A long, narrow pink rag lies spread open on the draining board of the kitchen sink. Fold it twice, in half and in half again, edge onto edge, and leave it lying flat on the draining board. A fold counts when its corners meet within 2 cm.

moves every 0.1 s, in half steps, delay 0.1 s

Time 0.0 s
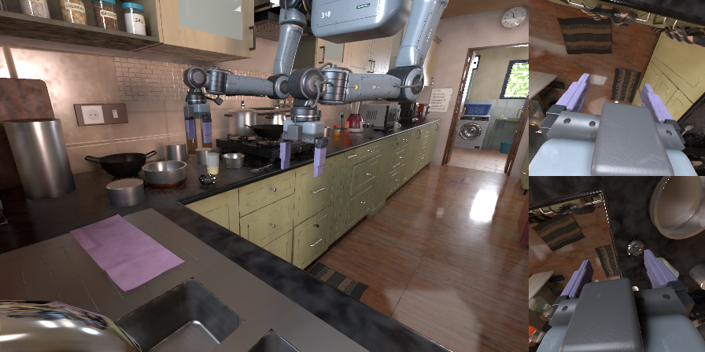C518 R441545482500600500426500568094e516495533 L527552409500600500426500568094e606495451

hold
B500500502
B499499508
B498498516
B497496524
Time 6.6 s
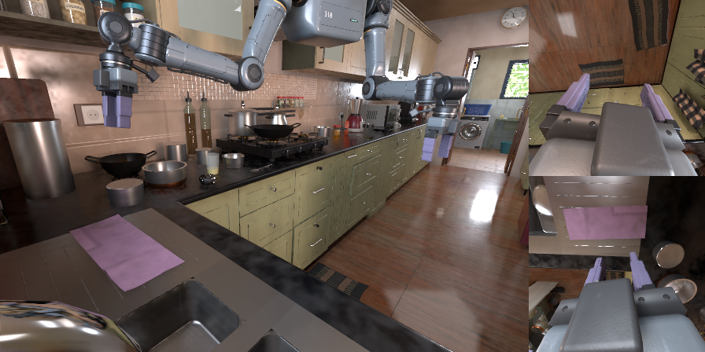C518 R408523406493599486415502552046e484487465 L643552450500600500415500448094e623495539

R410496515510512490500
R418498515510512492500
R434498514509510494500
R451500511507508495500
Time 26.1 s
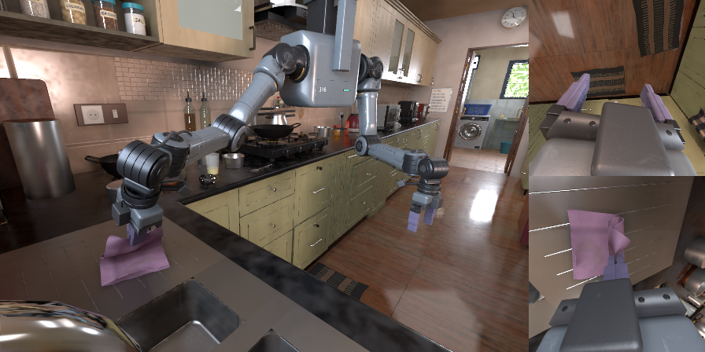C518 R430583372465589529431455556003e474532444 L643615450500600500415500448094e623558539

hold
hold
R503502494499506504500
R505506487498514510500
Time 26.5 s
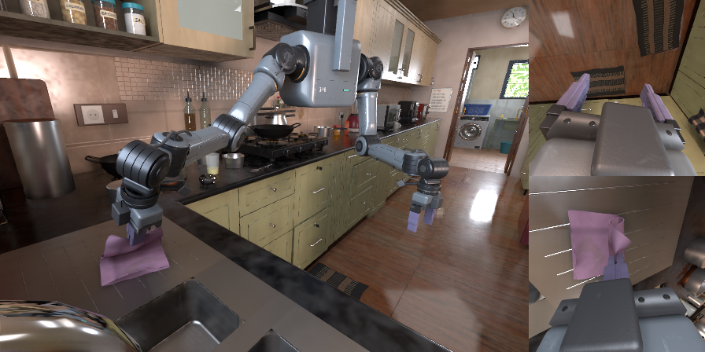C518 R430583372465589529431455557003e474532443 L643615450500600500415500448094e623558539

R506508479495520513500
R509508475493524515500
R509508475493526515500
R509508475495526515500
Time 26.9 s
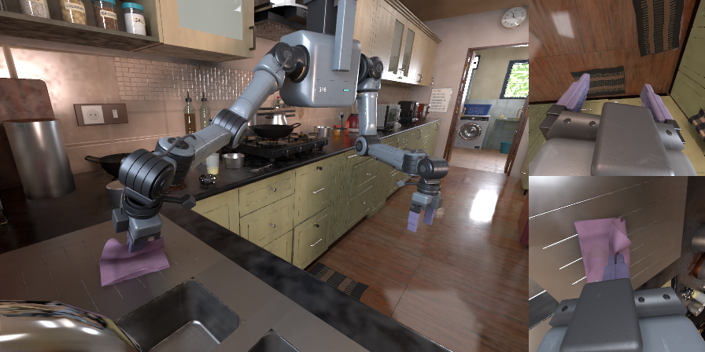C518 R432584368461587532446451569003e476528438 L642615450500600500415500448094e623558539

R508508477495524515500
R508506479493522515500
R505506485496516511500
R504504489497512507500
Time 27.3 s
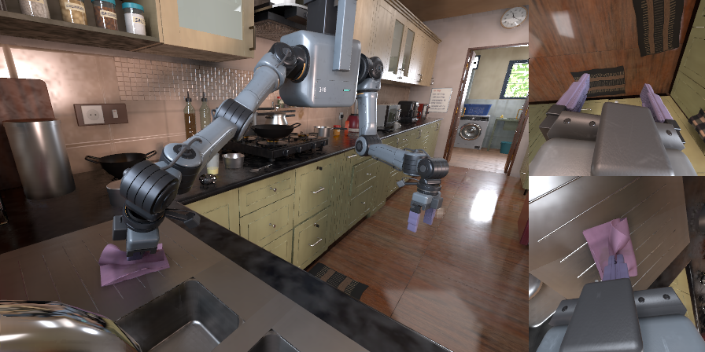C518 R433586363458583535465449579003e480520429 L643615450500600500415500448094e623558539

hold
hold
hold
hold
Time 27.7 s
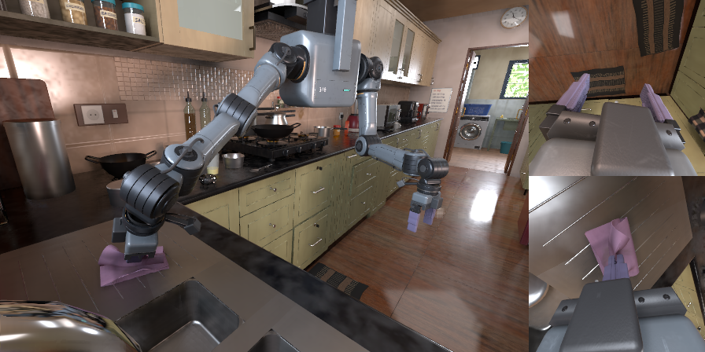C518 R434586362457583536469449581003e482517426 L643615450500600500415500448094e623558539

hold
R504502489502502500500
R507500485500504502500e533424443
R504490489498504502500e516454470
Re504488491
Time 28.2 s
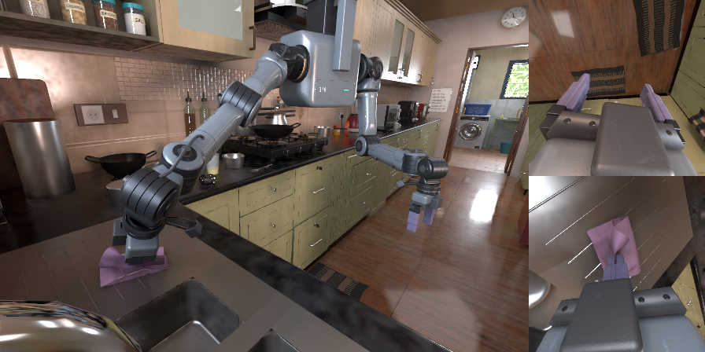C518 R435586360457583537471449581003e487508419 L643615450500600500415500448094e623558539

hold
hold
hold
hold
